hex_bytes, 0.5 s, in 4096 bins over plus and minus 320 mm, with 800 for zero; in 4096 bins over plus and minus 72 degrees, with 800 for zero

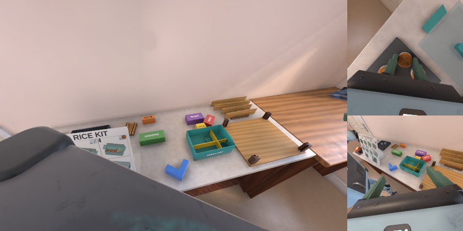R 410 200 160, -70 50 51, 59 -1 81, 110. L -847 551 218, -19 96 20, 73 0 69, 38. Base. Camera 1445, 0 68 73, 100 0 0

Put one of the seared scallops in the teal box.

80080080080080080000088B8445DE7FD80180DABC800800800
